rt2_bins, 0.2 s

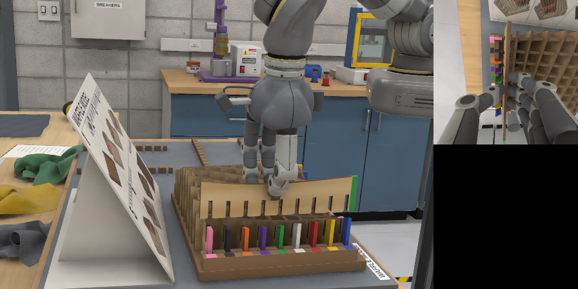R 339 583 157, 2 -9 -100, 40 -91 9, 0, tips 0 -12 176, 30 10 178, 0 10 179, -30 11 178. Base. Camera 275 1353 428, 20 -94 -27, -98 -21 5

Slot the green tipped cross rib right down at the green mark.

0 128 128 126 128 128 128 255 128 128 128 128 128 128 128 128 128 128 128 128 128 128 128
